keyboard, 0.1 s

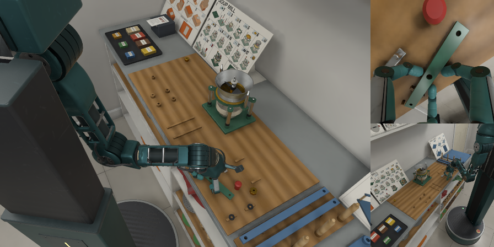R 90 855 465, 0 100 -1, -71 0 -71, 41, tips 0 -29 137, 24 14 137, -25 14 137. Base. Camera 864, 0 76 65, 100 0 0

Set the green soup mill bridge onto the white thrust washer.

> x9 thumb 0 4 0 index -2 -1 0 middle 3 -1 1
